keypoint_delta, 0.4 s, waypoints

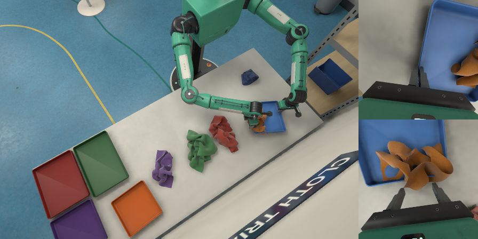R 443 1193 433, 17 99 1, 8 0 -100, 74. L 664 1210 513, -2 100 -1, -100 -2 -8, 4. Base. Camera 2015, -1 94 35, 100 1 0

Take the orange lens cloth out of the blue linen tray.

R503523500499500500499500500 L501499500502500500493500500
